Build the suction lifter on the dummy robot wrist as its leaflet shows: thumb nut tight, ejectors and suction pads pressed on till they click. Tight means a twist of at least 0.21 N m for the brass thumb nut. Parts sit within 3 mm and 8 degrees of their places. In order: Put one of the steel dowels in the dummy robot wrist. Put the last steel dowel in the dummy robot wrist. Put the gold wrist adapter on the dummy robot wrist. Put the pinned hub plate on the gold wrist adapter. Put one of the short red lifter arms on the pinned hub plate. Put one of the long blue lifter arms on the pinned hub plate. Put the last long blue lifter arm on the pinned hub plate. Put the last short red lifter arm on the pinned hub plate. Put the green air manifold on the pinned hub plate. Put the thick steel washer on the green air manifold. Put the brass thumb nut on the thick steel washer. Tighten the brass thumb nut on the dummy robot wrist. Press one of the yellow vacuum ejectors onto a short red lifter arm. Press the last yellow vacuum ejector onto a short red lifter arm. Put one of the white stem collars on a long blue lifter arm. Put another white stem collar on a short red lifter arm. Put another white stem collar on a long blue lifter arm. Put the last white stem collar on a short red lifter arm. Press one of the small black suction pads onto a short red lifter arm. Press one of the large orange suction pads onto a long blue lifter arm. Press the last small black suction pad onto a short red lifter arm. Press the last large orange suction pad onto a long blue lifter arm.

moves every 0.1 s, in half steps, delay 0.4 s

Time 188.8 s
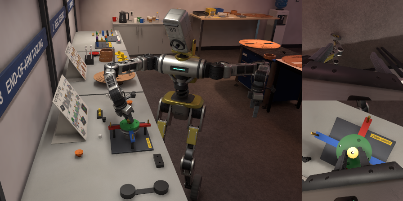C525 R474689580532589532571500429031e442633632 L649674582500600500479500402110e678629648

R500500500500538500500
R500500500500538500500
R500500500500538500500
R500500500500538500500e484494529
R500500500500538500500
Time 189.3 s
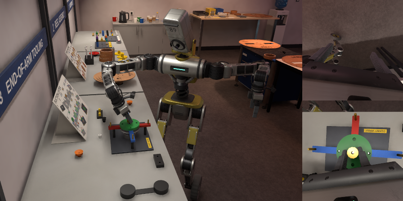C525 R474689579541589518541500409031e437633640 L649674582500600500479500402110e678629648

R500500500500538500500
R500500500500538500500
R500500500500538500500
R500500500500536500500
R500500500500536500500
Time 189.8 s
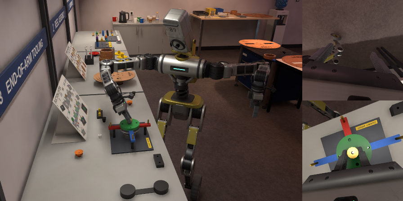C525 R474689579545589502505500400031e433632648 L649674582500600500479500402110e678629648

R500500500500538500500
R500500500500538500500e493488525
R500500500500538500500
R500500500500534500500
R500500500500520500500
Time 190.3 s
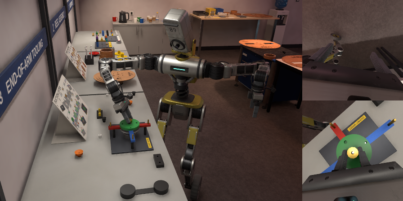C525 R474689578543589486470500405031e430632655 L649674582500600500479500402110e678629648

hold
hold
R501500502500500500513
hold
hold
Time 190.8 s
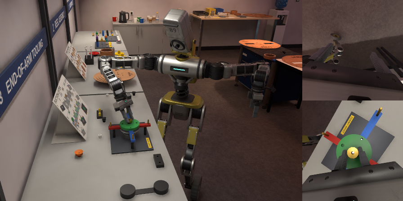C525 R474689578537589473442500419031e428630660 L649674582500600500479500402110e678629648

hold
hold
R500500500500494500500
R500500500501488502500
R501500502504478505500
R502502504505470507500
